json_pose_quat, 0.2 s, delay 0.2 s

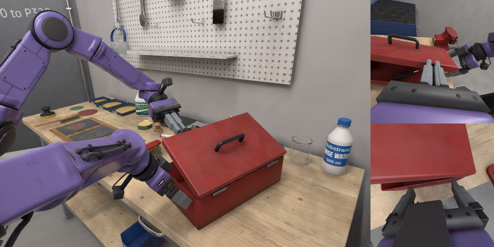R 497 255 88, 49 29 -82, 51 -86 0, 94. L 519 391 214, 46 -78 -43, -86 -51 0, 8. Camera 513 -239 493, 4 92 -38, 100 -6 -4
{"right": {"position": [0.497, 0.255, 0.088], "rotation": [0.079, -0.920, -0.254, -0.288], "gripper": 0.094}, "left": {"position": [0.519, 0.391, 0.214], "rotation": [0.263, 0.734, -0.419, 0.466], "gripper": 0.008}}

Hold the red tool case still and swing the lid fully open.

{"right": {"position": [0.499, 0.255, 0.088], "rotation": [0.079, -0.920, -0.252, -0.289]}, "left": {"position": [0.550, 0.337, 0.280], "rotation": [0.223, 0.772, -0.441, 0.400], "gripper": 0.000}}
